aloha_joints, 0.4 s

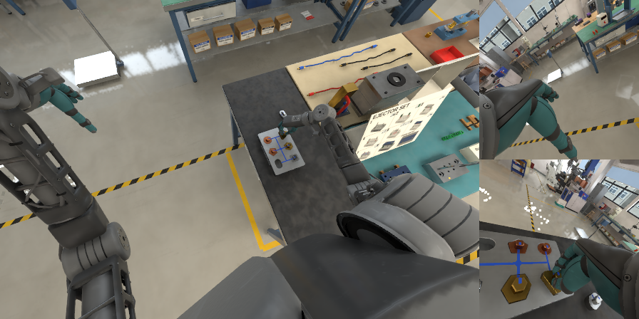R joints -15 26 26 92 66 -71 -65, 388 -464 66, 2 6 -100, 80 60 5, 8, tips 16 35 124, 24 58 125, 6 58 125, -10 43 55. L joints 56 8 -19 92 14 -107 20, 642 154 478, 0 0 -100, -100 0 0, 96, tips 15 12 123, 21 -106 124, 4 -106 125, -13 -107 122. Torso joints 549. Base. Camera 202 -30 835, 25 -18 -95, -59 -81 0
[0.976, 0.134, -0.337, 1.609, 0.240, -1.875, 0.356, 1.00, 0.015, 0.012, 0.123, 0.021, -0.106, 0.124, 0.004, -0.106, 0.125, -0.013, -0.107, 0.122, -0.267, 0.455, 0.453, 1.603, 1.158, -1.243, -1.141, 0.08, 0.016, 0.035, 0.124, 0.024, 0.058, 0.125, 0.006, 0.058, 0.125, -0.010, 0.043, 0.055, 0.549, 0.000, 0.000, 0.000]

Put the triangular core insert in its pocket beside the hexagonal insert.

[0.976, 0.134, -0.337, 1.609, 0.240, -1.875, 0.356, 1.00, 0.015, 0.012, 0.123, 0.021, -0.106, 0.124, 0.004, -0.106, 0.125, -0.013, -0.107, 0.122, -0.266, 0.454, 0.452, 1.599, 1.158, -1.240, -1.145, 0.00, 0.015, 0.043, 0.122, 0.023, 0.053, 0.123, 0.006, 0.053, 0.123, -0.010, 0.043, 0.056, 0.550, 0.000, 0.000, 0.000]
